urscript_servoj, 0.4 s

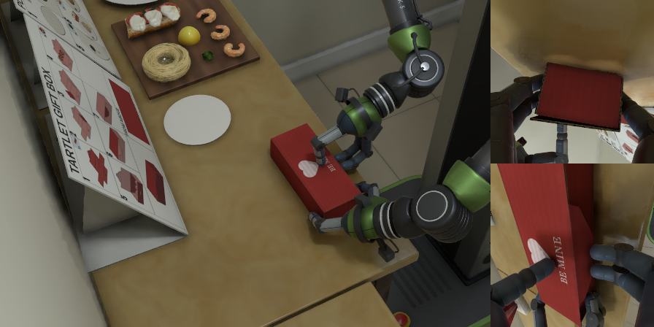R joints -79 -15 76 -81 -72 -64, 307 1 43, 56 1 -83, -83 -1 -56, 36, tips 0 -27 129, 12 26 130, -12 26 130. L joints 9 -19 76 78 -43 139, 328 79 29, -1 -78 -62, 100 4 -7, 75, tips 0 54 145, 12 -36 148, -12 -39 148. Torso joints 816. Base. Camera 723 640 1014, -23 -58 -78, -90 44 -7
servoj([-1.3751, -0.2592, 1.3317, -1.4150, -1.2574, -1.1221]) # right
rq_move(182) # right
set_thumb([0.000, -0.027, 0.129]) # right
set_index([0.012, 0.026, 0.130]) # right
set_middle([-0.012, 0.026, 0.130]) # right
servoj([0.1631, -0.3244, 1.3201, 1.3531, -0.7562, 2.4304]) # left
rq_move(104) # left
set_thumb([0.000, 0.054, 0.145]) # left
set_index([0.012, -0.036, 0.148]) # left
set_middle([-0.012, -0.039, 0.148]) # left
set_torso([0.816])
set_base([0.000, 0.000, 0.0000])

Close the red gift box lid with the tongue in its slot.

servoj([-1.3528, -0.2436, 1.2942, -1.4558, -1.2465, -1.0982]) # right
set_middle([-0.012, 0.025, 0.130]) # right
servoj([0.1629, -0.3240, 1.3172, 1.3596, -0.7568, 2.4215]) # left
rq_move(135) # left
set_thumb([0.000, 0.033, 0.145]) # left
set_index([0.012, -0.007, 0.142]) # left
set_middle([-0.012, -0.037, 0.148]) # left
set_base([0.000, 0.000, 0.0001])
